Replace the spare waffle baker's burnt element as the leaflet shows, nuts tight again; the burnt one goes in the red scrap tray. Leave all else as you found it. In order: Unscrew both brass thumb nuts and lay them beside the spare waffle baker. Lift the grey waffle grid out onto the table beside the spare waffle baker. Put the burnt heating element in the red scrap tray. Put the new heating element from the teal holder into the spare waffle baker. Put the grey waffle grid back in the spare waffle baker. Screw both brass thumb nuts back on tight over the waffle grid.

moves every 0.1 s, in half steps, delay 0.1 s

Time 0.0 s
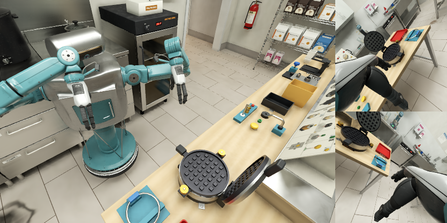C542 R431616371500600500538500407096t515488623i521606624m504606625e366589352 L518620416500600500462500593096t515512623i521394624m504394625e529623486

hold
R500496500 L500498500
R500490502e496488504 L500490502e498488504
R498480502e492476508 L498480502e498478506
R498470504e490468512 L498470504e496468510
R500464502e488462512 L498464502e494458514
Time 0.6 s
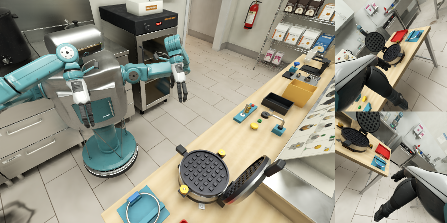C542 R430612372500600500538500407096t515488623i521606624m504606625e364585354 L518616417500600499462501593096t515512623i521394624m504394625e528618487

R500458500498500500500e488456516 L500458500498500500500e492446518
R498450502e486450518 L500448502e490436520
R498446502e486450518 L500446502e490432520
R500448500e488452518 L500450500e490432520
R500456500e488454516 L500456500e490438518
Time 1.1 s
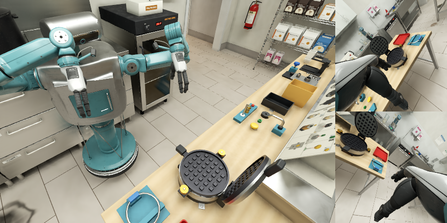C542 R430598372500600499538499407096t515488623i521606624m504606625e361572359 L518603417500600499462501593096t515512623i521394624m504394625e526601493

R500456500e488454516 L500454500e490436520
R500458500e490458514 L500458500e490440518
R500458500e490458514 L500460500e490442516
R502464500e490462512 L500462500e492448514
R500464500e492464512 L500464500e492448514
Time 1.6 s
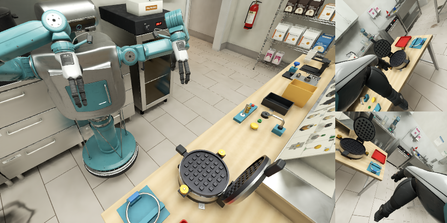C542 R430587372500600499538499407096t515488623i521606624m504606625e359560363 L518591417500600499462501593096t515512623i521394624m504394625e523585497

R500464500e492464510 L500464500e492446514
R500458500e490458512 L500458500e490438516
R500454500e490454514 L500454500e490434516
R500458500e490456512 L500458500e490436514
R500456498e492454512 L500456498e488434514
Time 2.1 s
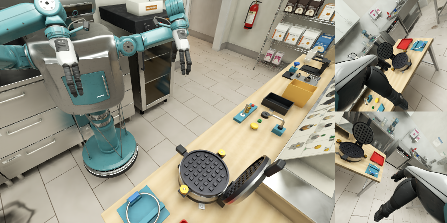C542 R430576372500600499538499407096t515488623i521606624m504606625e357549366 L518580417500600499462501593096t515512623i521394624m504394625e521569502

R500458498e492456512 L500458498e490436514
R500454498e492454512 L500454500e488434512
R500456500e492456512 L500456500e488436512
R500460500e494460510 L500460500e490442510
R500464498e494462510 L502464500e492446508
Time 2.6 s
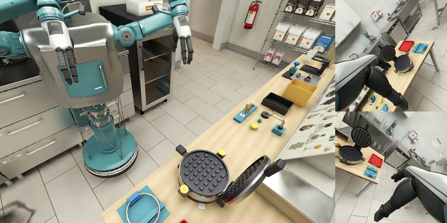C542 R430565372500600499538499407096t515488623i521606624m504606625e355537370 L518569417500600499462501593096t515512623i521394624m504394625e518551505

R502464498e494460510 L502462498e492446506
R502462500e496460510 L500462498500500500500e492444506
R500458500e496458510 L500458500e492442506
R500458500e494456510 L500458500e492442506
R500460498502500500500e494458508 L500460498500500500500e492442504
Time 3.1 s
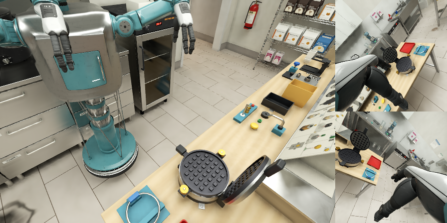C542 R431554371500600499538499407096t515488623i521606624m504606625e354526372 L518558417500600499462501593096t515512623i521394624m504394625e515536507

R500464498e496460506 L500464498e494446504
R500472498e494464506 L500470498e496454506
R500480500e496474504 L502480500e496466504
R502490500e498486502 L502490500
R502496498
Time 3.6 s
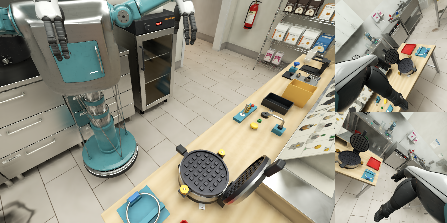C542 R431548371500600500538500407096t515488623i521606624m504606625e353518374 L518552416500600499462501593096t515512623i521394624m504394625e514525508

hold
hold
hold
hold
R500500502 L500500500
R502506504504498498500
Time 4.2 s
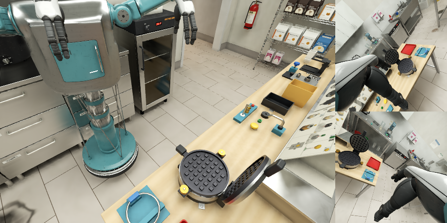C542 R431547371500600500538500407096t515488623i521606624m504606625e353518374 L518552416500600499462501593096t515512623i521394624m504394625e514525508

R508514512512494498500
R515522524520492496500
R521530536528488491500e502522490
R523536547538486489500e498530486
R525538559546484487500e498542482
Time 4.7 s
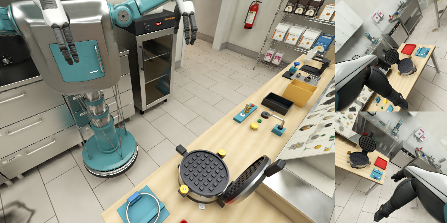C542 R434553378504598517545514412096t515488623i521606624m504606625e354523371 L518552416500600499462501593096t515512623i521394624m504394625e514525508

R528534573556484483500e498552480
R528526583566484478500e495564478
R526512591573486476500e495570478
R524494593581488474500e494576482
R522474588591492472500e490588484
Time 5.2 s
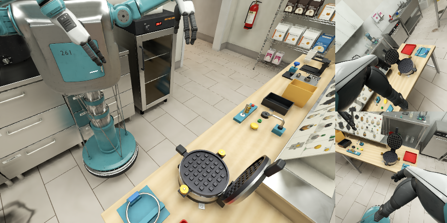C542 R442558401513571569562549438096t515488623i521606624m504606625e353540366 L518552416500600499462501593096t515512623i521394624m504394625e514525508

R518450572599498472500e486594488
R511428550607504471500e484600494
R504408518617510475500e478604501
R498398480628518481500e470606509
R489402438634524491500e460606515
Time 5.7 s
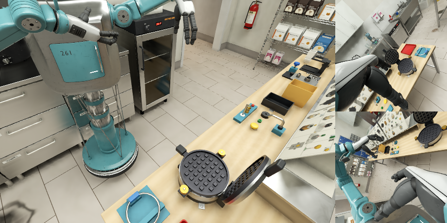C542 R446537415524479595576565495096t515488623i521606624m504606625e348566365 L518552416500600499462501593096t515512623i521394624m504394625e514525508

R484424396640526499500e455604523
R479458358644524507500e451602531
R478504332644524513500e449598539
R474558325645522521500e445592545
R470610333645520527500
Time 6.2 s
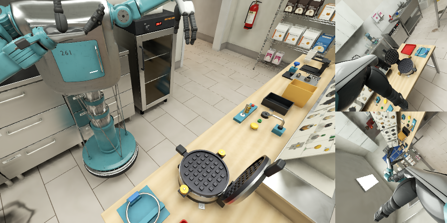C542 R442524378542409502579537548096t515488623i521606624m504606625e335591373 L518552416500600499462501593096t515512623i521394624m504394625e514525508

R465658357645518531500
R459696393641514533500e442572565
R453722437635512537500e444564569
R445720479629508539500e445546563
R436678500621510533500e451524543
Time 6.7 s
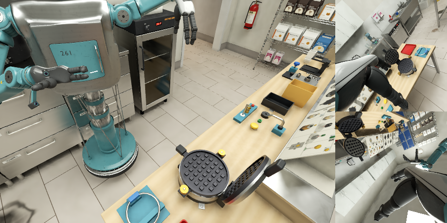C542 R431574346554488417583490555096t515488623i521606624m504606625e319607389 L518552416500600499462501593096t515512623i521394624m504394625e514525508

R430626502611518523500e460504521
R426588502600526520500e468490505
R424566508592530518500e472486499
R426554516582532516500e474486497
R428544522574532516500
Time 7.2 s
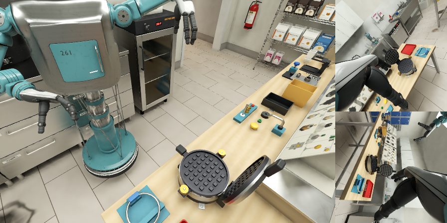C542 R411606349533572439594470516096t515488623i521606624m504606625e310606392 L518552416500600499462501593096t515512623i521394624m504394625e514525508

R431534526566532516500
R437526529558530515500
R443520529550528515500
R451514525542526515500
R456508521534524513500
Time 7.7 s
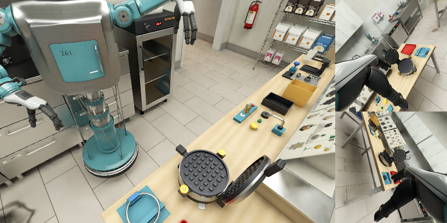C542 R393615358510598481596486476096t515488623i521606624m504606625e304603392 L518552416500600499462501593096t515512623i521394624m504394625e514525508

R464506519526518511500
R472504517520514510500
R480502510512510506500
R490500504506506504500
hold
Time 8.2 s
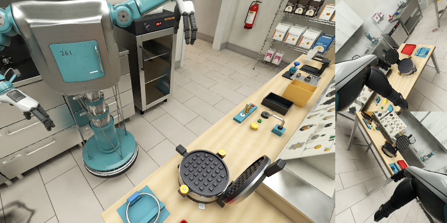C542 R385617363500600499592499461096t515488623i521606624m504606625e302602392 L518552416500600499462501593096t515512623i521394624m504394625e514525508

hold
hold
R500500500 L500502500
L504508502502500500500
L508522504502500502500
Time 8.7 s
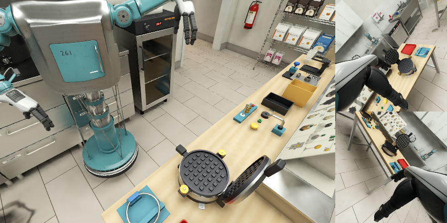C542 R385617363500600500592500461096t515488623i521606624m504606625e302601392 L519552416500600500462500593096t515512623i521394624m504394625e514526508

L514538506504500504500
L516552506504502504500
L516568506504504504500
L512582504506504506500
L504594500508508506500
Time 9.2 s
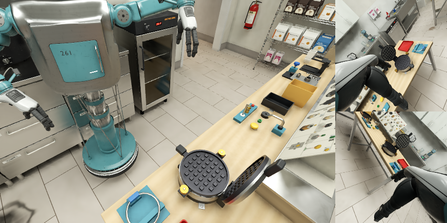C542 R385617363500600500592500461096t515488623i521606624m504606625e302601392 L522568418496600504464495593096t515512623i521394624m504394625e518539508

L492604494508512506500
L476610487506514506500e511614472
L459612479506518506500e503616464
L441610469506522506500e495612456
L425602462504526504500e487608446
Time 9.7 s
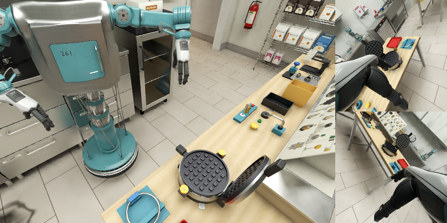C542 R385616363500600500592500461096t515488623i521606624m504606625e302601392 L514597414491599511479487597096t515512623i521394624m504394625e520568500

L409592456502528504500e479604438
L395578450500532502500e468600431
L387562449496534500500e460592427
L381546451494534498500e456582427
L379532453492532498500e452570427
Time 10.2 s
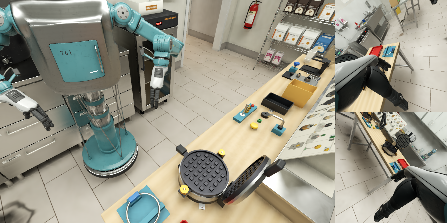C542 R385617363500600500592500461096t515488623i521606624m504606625e302601392 L486616401494599513508488599096t515512623i521394624m504394625e512593482

L383518457490530498500e450558431
L389508465488528498500e451546437
L399500470488526496500e453538445
L413494476488522496500e457528451
L430492484490516498500e463520461
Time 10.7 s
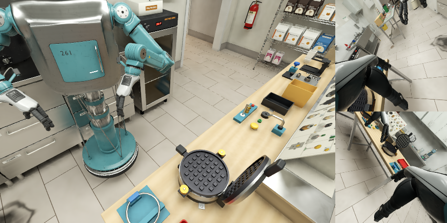C542 R385616363500600500592500461096t515488623i521606624m504606625e302601392 L458618391499600504532497595096t515512623i521394624m504394625e499605465

L448492489492512500500e473514473
L468494493496508500500e482508482
L486496496498504500500
hold
L500500500
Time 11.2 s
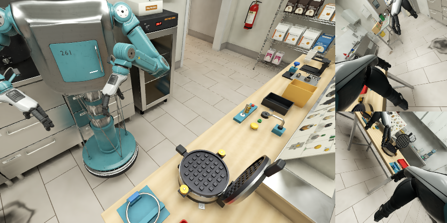C542 R385617363500600500592500461096t515488623i521606624m504606625e302601392 L450617389500600500538500592096t515512623i521394624m504394625e495607461

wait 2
B502501501
B508504505
B516509509
B525514514
B532519519
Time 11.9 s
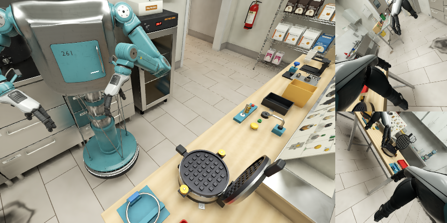C542 R391616359500600500593500463096t515488623i521606624m504606625e310601385 L456617387500600500536500593096t515512623i521394624m504394625e501607459

B539523523
B545526526
B550528529
B553531532
B556533534
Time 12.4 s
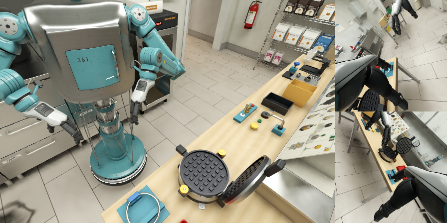C542 R425617343500600500596500472096t515488623i521606624m504606625e344601360 L487617377500600500527500596096t515512623i521394624m504394625e525607453

B557534534
B557534534
B556533533
B554531532
B551529530
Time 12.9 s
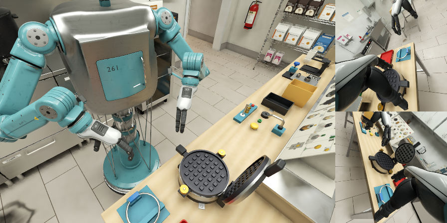C542 R472617328500600500599500485096t515488623i521606624m504606625e389601334 L528617370499600500514500599096t515512623i521394624m504394625e556607450

B546527528
B540524524
B534520520
B527515516
B519510511
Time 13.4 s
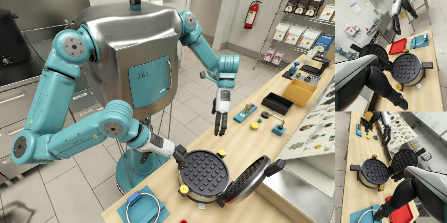C542 R507617321499600500600500495096t515488623i521606624m504606625e421601320 L559617368499600500505500600096t515512623i521394624m504394625e578607451

B511506506
hold
hold
hold
hold
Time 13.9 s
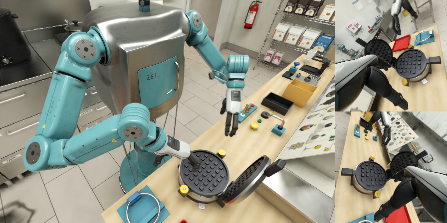C542 R512616320500600500600500496096t515488623i521606624m504606625e425601319 L564617368500600500503500600096t515512623i521394624m504394625e580607451

hold
hold
hold
R502506498500512500500t500501500i500499500m500498500 L500506496500516500500t500499500i500501500m500502500
R506516498500524498500t500507501i500493501m500493500 L502516494500536502500t500493501i500507501m500507500
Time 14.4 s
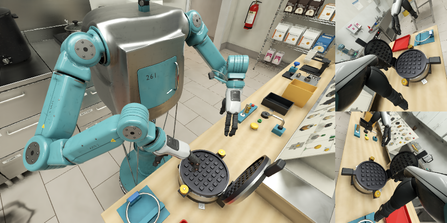C542 R512617320500600500600500495096t515488623i521606624m504606625e425602319 L564617368500600500504500600096t515512623i521394624m504394625e580607451

R510526498498536498500t500511501i500488501m500488500 L504526490500560502500t500489501i500512501m500512500
R512532496498546498500t500515501i500486501m500488500 L506532488498578502500t500485501i500514501m500512500
R516538494498558498500t500513500i500488500m500488500 L506538484498592504500t500487500i500512500m500512500
R520542494498566498500t500512500i500489500m500488500 L506542482498600504500t500488500i500511500m500512500e507484444
R522544493496568498500t500513500i500489500m500488500 L506544480498602504500t500487500i500511500m500512500e498482422
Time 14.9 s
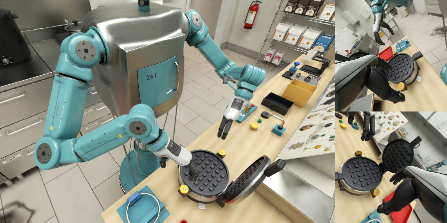C542 R515625319501600499589498455069t515505624i521588626m504590625e429611327 L565625365497600501565501576069t515495624i521412626m504410625e584602445

R520544492496568498500t500512500i500489500m500488500 L506544480498602504500t500488500i500511500m500512500
R518544492496570498500t500506500i500497500m500499500 L506544482496602504500t500494500i500503500m500501500
R518544492496570498500t501521496i500487498m500494499 L504544482496604504500t501479496i500513498m500506498e484454396
R520544494496564498500t500501500i500497500m500496500 L502544480498602502500t500499500i500503500m500504500e481436390
R518542494498558498500t500509499i500491499m500494499 L504540480498596502500t500491499i500509499m500506500e473424391
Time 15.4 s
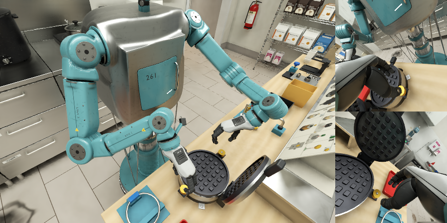C542 R521636317501600495545495411036t516525623i521573625m504578625e444620340 L565637359493600502599507490036t516475623i521427625m504422624e581591418

R512532494498548498500t499492502i500504501m500498501 L506532484498578502500t499508502i500496501m500501501e464436409
R508522496498536498500 L508524488498558500500e458458431
R506516498498526500500 L506518494498540500500e461478453
R504512500498518500500 L504512496498528500500e469490469
R502506500498510500500 L502506498500516498500e482494482
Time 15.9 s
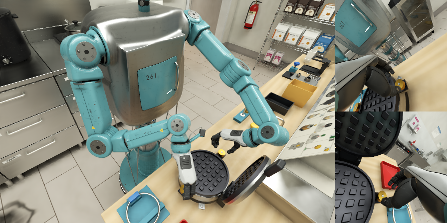C542 R524643316500600494510494401041t515519625i521575626m504575626e452622346 L566644356494600505578508438041t515481625i521425626m504425625e571581401

R500504500
hold
hold
R500508502 L500508500
R500516502 L502516500
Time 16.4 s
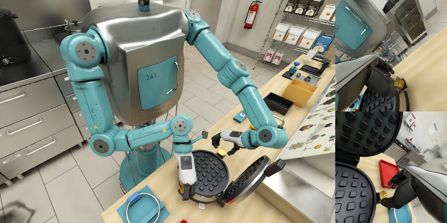C542 R524645316500600493507493401041t515519625i521575626m504575626e452622347 L567645356495600505575507434042t515481625i521425626m504425625e570581400

R500520502 L500520502
R500518500 L500520502
R500518500 L498516500
R500516500 L498512500
L500508500
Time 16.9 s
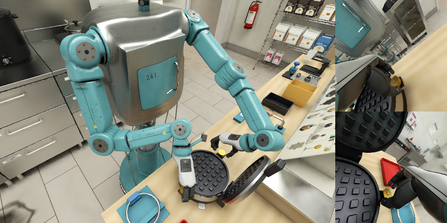C542 R524649316500600493508493401041t515519625i521575626m504575626e451623348 L567650356495600505575507434042t515481625i521425626m504425625e567582398

hold
hold
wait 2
Rt500505500i500496500m500496500 Lt500495500i500504500m500503500
Rt500507500i500491500m500490500 Lt500493500i500510500m500508500
Rt500507500i500488500m500494500 Lt500493500i500512500m500512500
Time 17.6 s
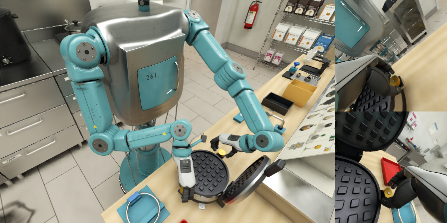C542 R524650316500600493508493401034t515522625i521572626m504571626e451623348 L567650356495600505575507434035t515478625i521429626m504428625e567582398

Rt500502499i500493499m500494499 Lt500493500i500507500m500505500
Rt501506499 Lt500499500i500504500m500505500
Rt502521494i500491496m500493497 Lt501489497i500506498m500501499
Rt504537486i499480492m500489495 Lt502481494i499512496m500505498
R500500498t506548475i499472487m501485493 Lt502478493i499514495m500505497
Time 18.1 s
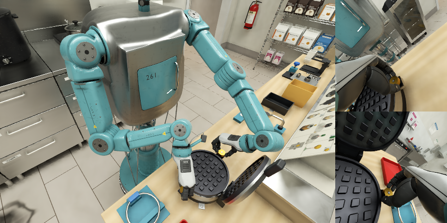C542 R524650316500600493508493401023t515526624i521563624m504564624e451623348 L567650356495600505575507434023t515473625i521436625m504435625e567582398

R500500496500496500500m501486494 L500500500500496502500
R498500496500476500500t504544477i499473487m501484494 L498498500500476502500t502478493i499515495m500507498e529502521
R496500496500450500500t502541480i500474488m500485494 L498500500500450500500t502477493i499516495
R496500496500422500500t500536484i500478491m500487495 L498500500500422500500t503475492i499517494
R496502498500400500500t498532487i499483493m501490496e404464426 L498500500500402500500i499516494
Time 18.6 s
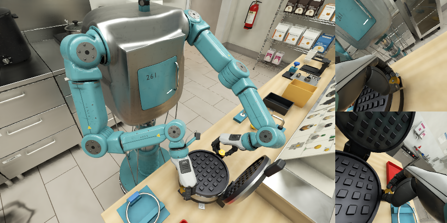C542 R524650317503600494540494409018t519528624i521560624m503562624e441621343 L567650357494600503593507463022t515473624i521437625m504436625e576585408

R496502498500390500500t497525491i499488496m501493498 L498500498500392500500t503476492
R496502496500388500500t495519494i500491497m501495498 L498500498500390502500e555534625
R496502496500388500500t495515495i500494498m501496498 L500500498498390502500t502478493i500514495m501506498
R496502494500390500500t494513496i500495498 L502500498498392502500t501479494i500513496
R498502492502398500500t495514496 L502500498500398500500t501481494m501505498
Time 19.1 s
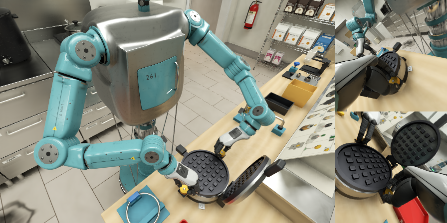C542 R523650317506600498599494486020t517527624i522561624m504564625e425603320 L566650356494600496581507558021t515472624i522437625m504435625e590593439

R500502490502404500500t497519495i499492498m500493498 L500500498500406500500i498512496e498524576
R500502490500406498500t498528490i499486495m500491496 L500502496498408500500t502483495i498511496e473548563
R500502490500406498500t499533487i499483494m500489496 L502502496498406500500t502484496
R504502490500402498500t498531488 L502500496500402500500t502483495
R504502492502394498500t498529489i498485494 L502500496500398500500t503482495i499512497e432568508
